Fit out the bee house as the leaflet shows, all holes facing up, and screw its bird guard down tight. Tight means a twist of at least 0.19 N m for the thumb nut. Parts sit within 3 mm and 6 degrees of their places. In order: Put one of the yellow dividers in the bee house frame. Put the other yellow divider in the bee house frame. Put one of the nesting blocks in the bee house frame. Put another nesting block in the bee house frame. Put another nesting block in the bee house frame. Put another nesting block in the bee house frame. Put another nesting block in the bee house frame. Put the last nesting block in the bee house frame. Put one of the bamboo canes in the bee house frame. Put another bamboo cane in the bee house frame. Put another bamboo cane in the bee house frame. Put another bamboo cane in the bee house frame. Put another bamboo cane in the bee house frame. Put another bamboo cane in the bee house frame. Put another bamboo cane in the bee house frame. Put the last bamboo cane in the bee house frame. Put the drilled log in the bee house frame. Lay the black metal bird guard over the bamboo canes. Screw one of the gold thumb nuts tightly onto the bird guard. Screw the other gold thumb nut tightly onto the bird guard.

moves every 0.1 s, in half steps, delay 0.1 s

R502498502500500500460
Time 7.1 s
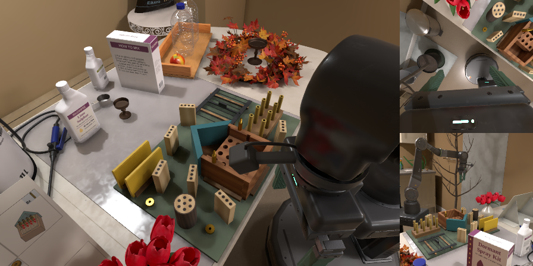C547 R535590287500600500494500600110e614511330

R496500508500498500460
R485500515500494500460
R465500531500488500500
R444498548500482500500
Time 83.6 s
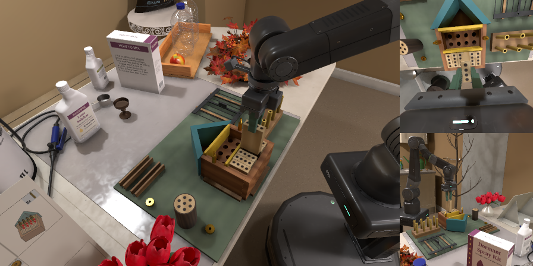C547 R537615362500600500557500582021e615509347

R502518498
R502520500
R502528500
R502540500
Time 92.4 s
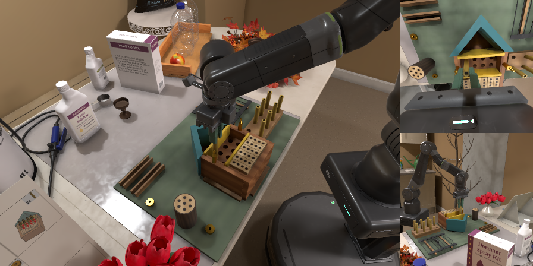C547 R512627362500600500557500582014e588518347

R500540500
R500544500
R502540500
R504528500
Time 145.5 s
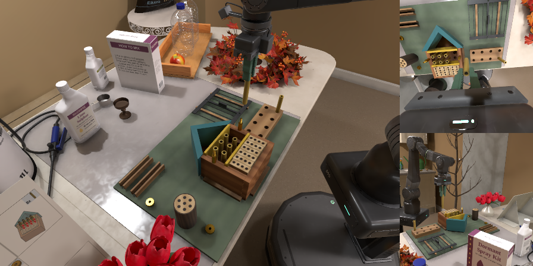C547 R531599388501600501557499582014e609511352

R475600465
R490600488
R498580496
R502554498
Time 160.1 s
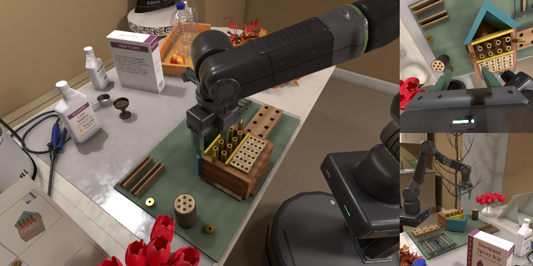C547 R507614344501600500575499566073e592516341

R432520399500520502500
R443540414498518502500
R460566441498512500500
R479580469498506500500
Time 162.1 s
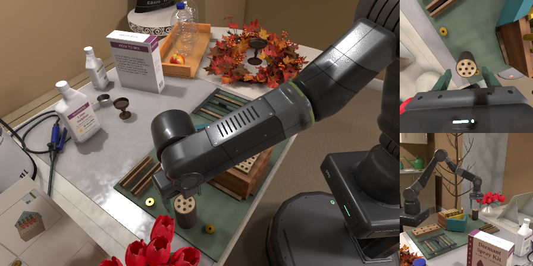C547 R491638322500600500585500553073e570531328

R502524502500502500500
R502522502
R502512502
hold
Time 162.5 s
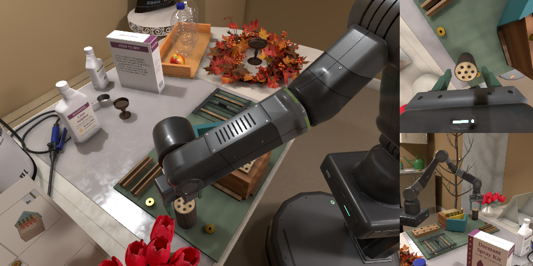C547 R491643323500600500585499552073e568533328

R502498500
R502498500500500500460
R502498500500500500460
R500498500500500500460
hold
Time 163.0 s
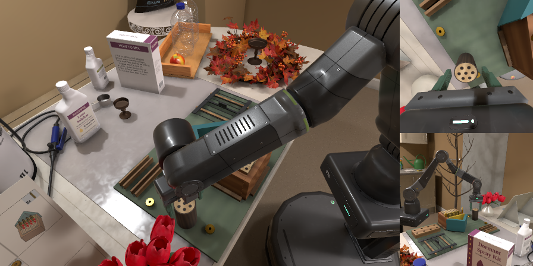C547 R491643323500600500585499552073e568533328

R502500500500500500460
R502500500500500502490
R502494500500500502490
R502484502498500500490
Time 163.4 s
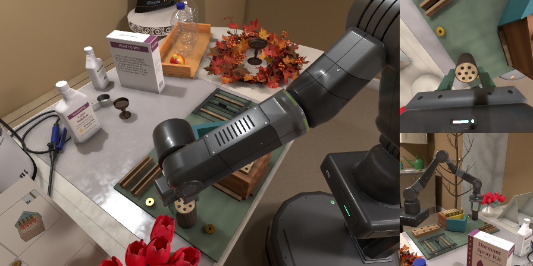C547 R491643322500600501585500552056e568533327

R502464502
R502440502
R502428500
R502430500
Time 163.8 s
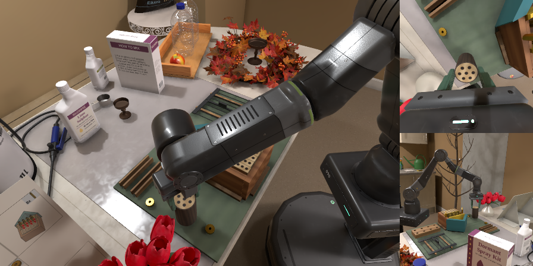C547 R491636323500600500585500552056e571530329

R500450500
R502476502
hold
hold
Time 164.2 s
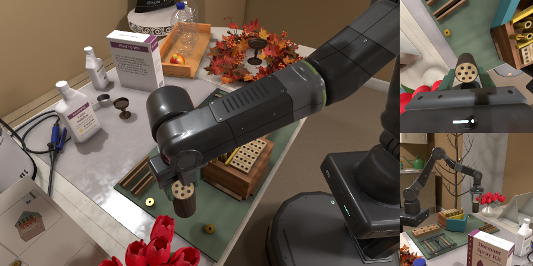C547 R491626323500600500585500552056e574527330

hold
R502468506500498500500
R505438516500496500500
R512422542500492502500
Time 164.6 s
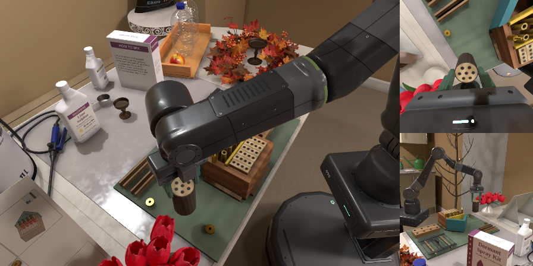C547 R491621323500600500585500553056e575527330

R519426571500486500500
R527446597500480500500
R530472611500478500500
R532488617502478500500
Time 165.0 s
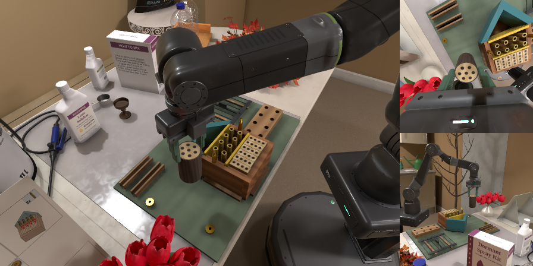C547 R496608340500600499578501563056e583521337

R532496619502476500500
R532500617500476500500
R530502613500478500500
R527504597502480500500
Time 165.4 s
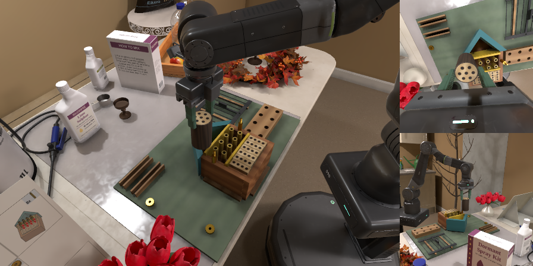C547 R503608366500600499565501576056e588518347

R523510575502484500500
R514518545
R507524518502496500500
R504526504
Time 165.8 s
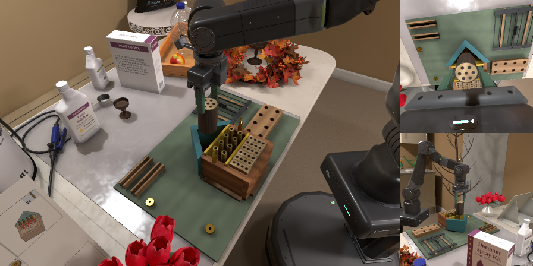C547 R507612380500600500557500582056e588518353

R504520498500500500500
R502510498
hold
hold
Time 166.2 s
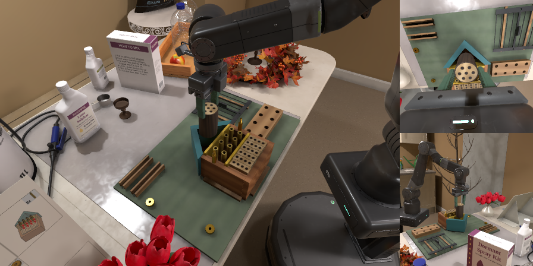C547 R507615380500600500557500582056e587518353

hold
hold
hold
R502498498
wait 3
R504504498
R504512500500498500500
R502516500
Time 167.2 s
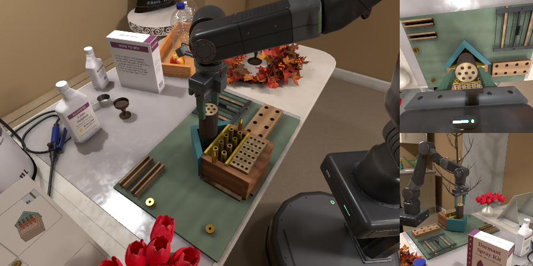C547 R507616380500600500557500582056e587518353

R502520500
R504532498
R502546498
R500558500
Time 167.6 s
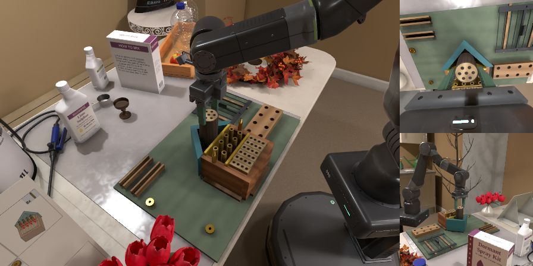C547 R508623380500600500557500582056e585520353

R500560500
R504554500
R504546500
R502532500
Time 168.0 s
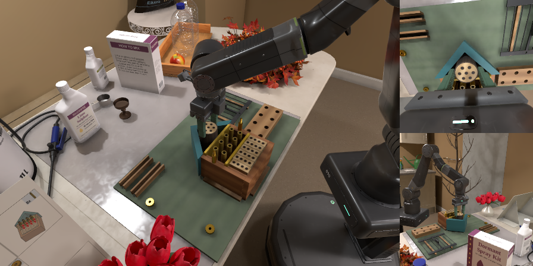C547 R507636380500600500557500582056e579523354

R502518498
R502506498
hold
hold
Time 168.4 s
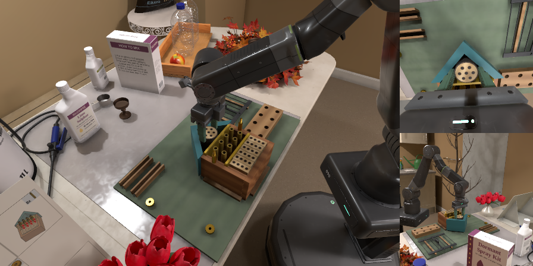C547 R507640380500600500557500582056e577525354

R502498500500500500514
R502498500500500500508
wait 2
R502496500
R502486500
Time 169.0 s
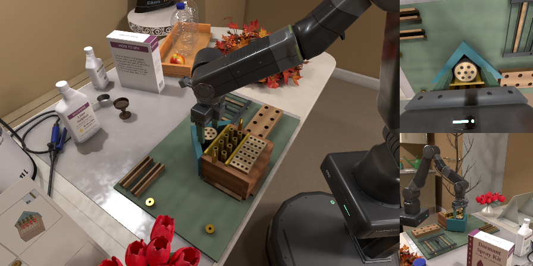C547 R507640380500600500557500582064e577525354

R502472504500500500464
R507452522
R514440547
R523452577
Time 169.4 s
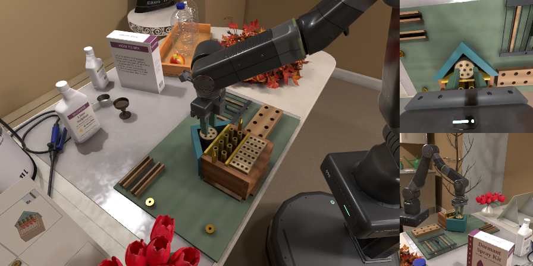C547 R508634382500600500556500583028e580523355

R528474601
R532494613
R532506615
R530512615502502500500
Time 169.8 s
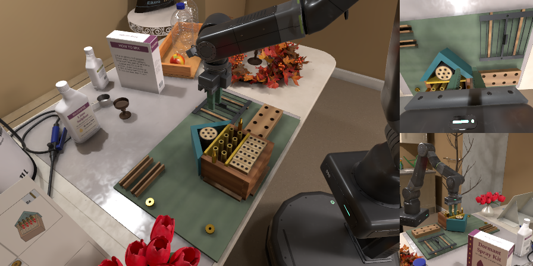C547 R515627405500600499557500582028e583522366

R530518613
R530526609
R528538601
R521558573
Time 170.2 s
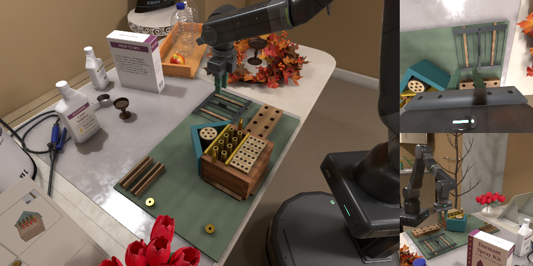C547 R520632427500600500557500582028e582526376

R514576543
R505576516
R502562502
R502542498
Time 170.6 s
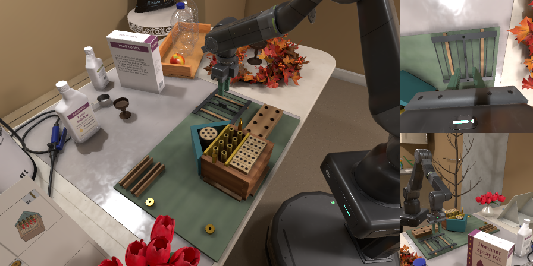C547 R524648438500600500557500582028e575534386

R502526498
R500512498
hold
hold
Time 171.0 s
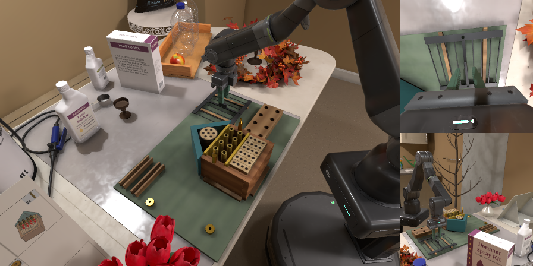C547 R524654438500600500557500582028e573536387

hold
R502512498
R502526498
R502532498
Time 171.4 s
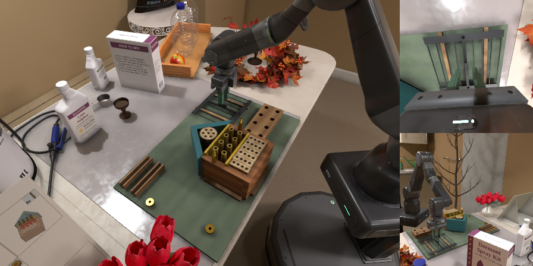C547 R524656438500600500557500582028e573536387

R500528498
R502518498
hold
hold
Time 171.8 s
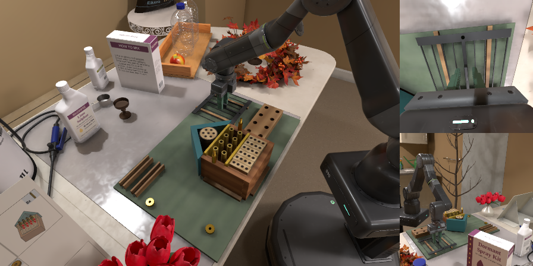C547 R524661438500600500557500582028e570539388

R502496498500500500472
hold
hold
hold
hold
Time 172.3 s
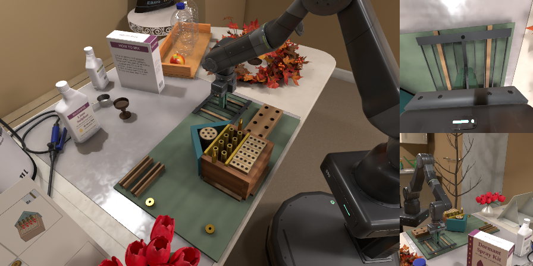C547 R524661438500600500557500582008e570539388

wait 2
R502488498
R502476498
R500452498
R500434498
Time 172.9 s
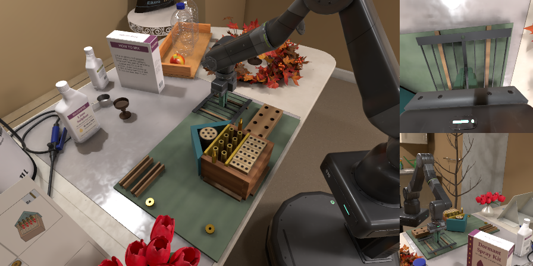C547 R524658438500600500557500582008e572537387

R500428498
R502438498
R502462498
hold
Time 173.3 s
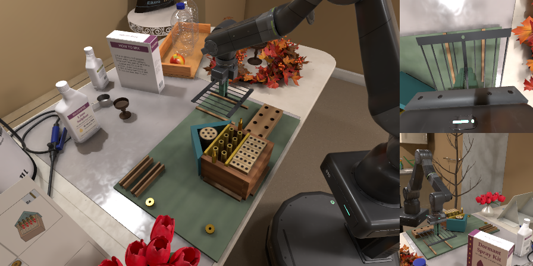C547 R523645438500600500557500582008e576532384

hold
R502498500
R502490498
R502462494500498500500
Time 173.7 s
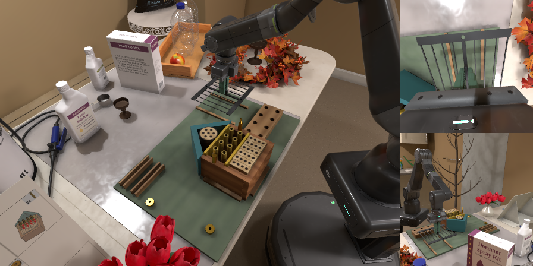C547 R523644438500600500557500582008e577532384

R501432484500490500500
R500412456500472502500
R501412426500454500500
R502434398500436500500
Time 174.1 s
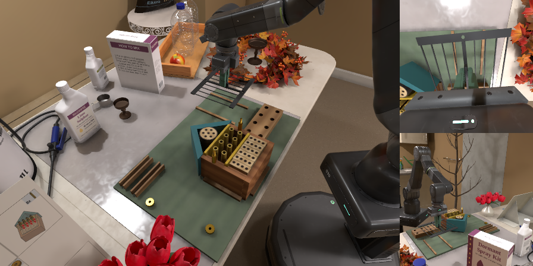C547 R523631434500600500549500587008e582526379

R502466382500422500500
R502488374500416500500
R501498370498416500500
R503502368498416500500
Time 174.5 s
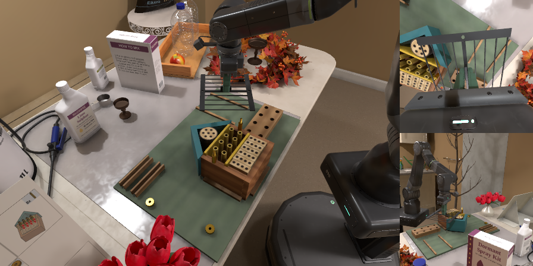C547 R523622409500600501495499600008e590518364

R503502372500416500500
R502500380500422500500
R502500392498430500500
R501498420498448500500
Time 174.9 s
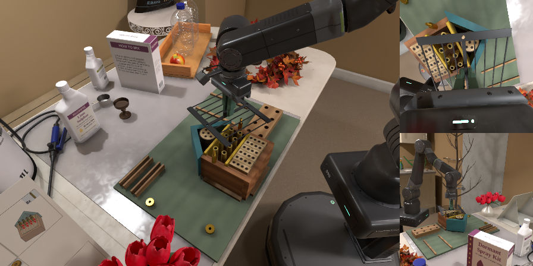C547 R522623382500600501437499578008e595515353

R502500450500468500500
R501508476500484500500
R502516492
hold
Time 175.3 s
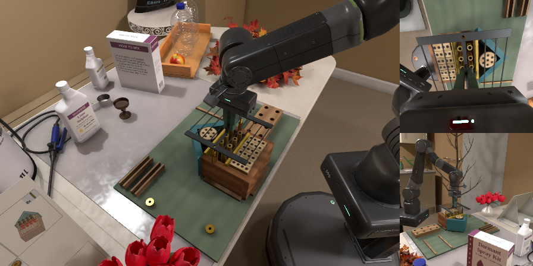C547 R522624369500600501418500557008e596515349

hold
hold
hold
R500504500
R498508502
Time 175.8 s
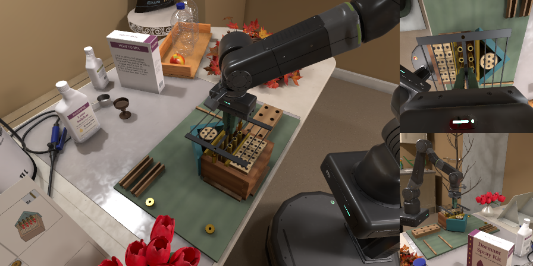C547 R522625369500600500418500557008e596515349

R500510502
R502512500
R502514498
R502514498
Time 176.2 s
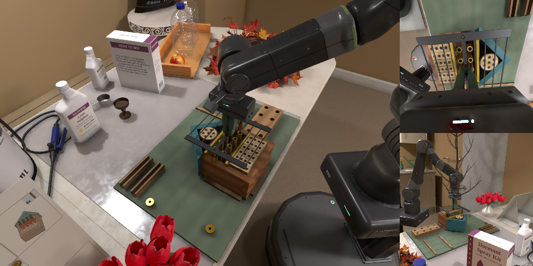C547 R522628370500600500418500557008e594515349

R502514500
R502512500
R502506500
hold
